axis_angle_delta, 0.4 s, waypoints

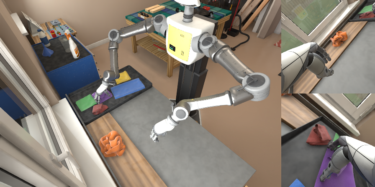R 696 -275 21, 0 0 -100, 100 1 0, 99, tips 9 -7 134, 25 109 136, 6 108 135, -11 107 132. L 615 375 202, 0 0 -100, -94 33 0, 30, tips 15 -28 135, 24 -74 136, 6 -74 135, -11 -74 132. Base. Camera 943 739 1061, -37 -59 -72, -81 59 -7

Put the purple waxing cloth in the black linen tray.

right position: -0.6 0.1 -0.3; rotation: 0.39 0.92 0.04 0.3; gripper: 10.4; thumb: -0.1 -0.4 -0.1; index: 0.0 0.3 -0.1; middle: 0.0 1.0 -0.1; ring: 0.0 0.6 0.0
left position: 0.1 0.0 0.0; rotation: 0.58 -0.81 0.05 0.1; thumb: 0.0 0.0 0.0; ring: 0.0 0.1 0.0
